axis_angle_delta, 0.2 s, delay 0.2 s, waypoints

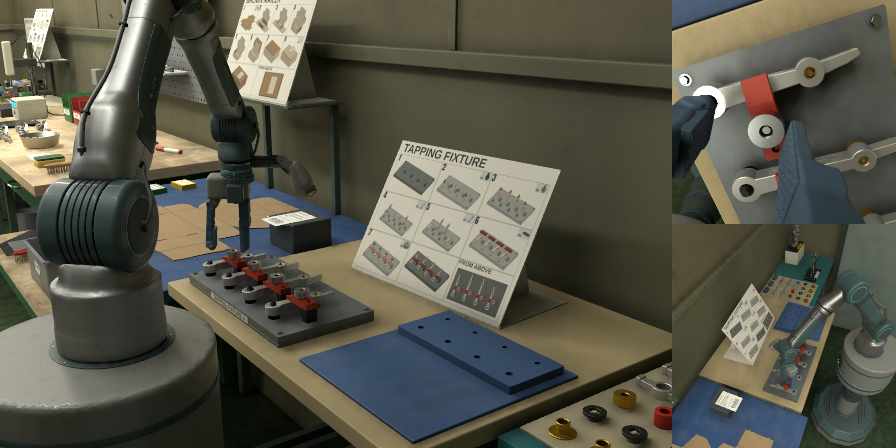R 444 319 81, 0 1 -100, 77 -64 -1, 50. Base. Camera -344 -984 560, 60 75 -28, 78 -63 -3

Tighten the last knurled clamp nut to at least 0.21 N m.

position: 0.1 0.0 4.1; rotation: -0.70 -0.31 0.65 0.5; gripper: 5.1
base: 0.0 0.0 0.0
